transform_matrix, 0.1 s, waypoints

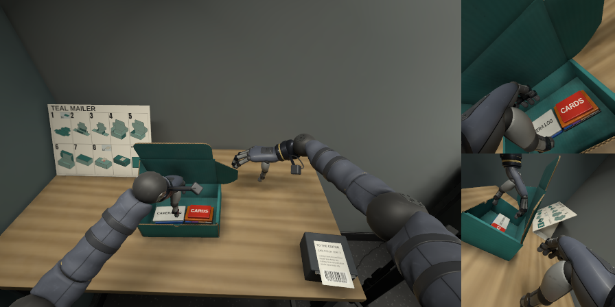R 673 -45 978, 6 37 -93, 15 92 37, 88, tips 15 -5 124, 21 98 125, 4 99 125, -12 98 122, -27 98 106. L 554 180 962, 2 0 -100, -100 -2 -2, 73, tips 15 -3 124, 21 -91 125, 4 -91 125, -12 -92 122, -28 -94 108. Base. Camera 136 2 1519, 77 2 -64, 3 -100 0
right matrix: -0.987 0.151 0.058 0.673 0.161 0.915 0.369 -0.045 0.003 0.374 -0.927 0.978; gripper: 0.088; thumb: 0.015 -0.005 0.124; index: 0.021 0.098 0.125; middle: 0.004 0.099 0.125; ring: -0.012 0.098 0.122; little: -0.027 0.098 0.106
left matrix: 0.019 -1.000 0.016 0.554 -1.000 -0.019 -0.001 0.180 0.001 -0.016 -1.000 0.962; gripper: 0.073; thumb: 0.015 -0.003 0.124; index: 0.021 -0.091 0.125; middle: 0.004 -0.091 0.125; ring: -0.012 -0.092 0.122; little: -0.028 -0.094 0.108
base: 0.000 0.000 0.000

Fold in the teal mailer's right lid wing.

right matrix: -0.986 0.156 0.059 0.672 0.167 0.915 0.367 -0.046 0.003 0.372 -0.928 0.978; index: 0.021 0.097 0.125; little: -0.028 0.098 0.106
left matrix: 0.017 -1.000 0.004 0.544 -1.000 -0.017 -0.003 0.176 0.003 -0.004 -1.000 0.975; gripper: 0.074; thumb: 0.015 -0.002 0.124; middle: 0.004 -0.090 0.126; ring: -0.012 -0.094 0.122; little: -0.028 -0.095 0.107
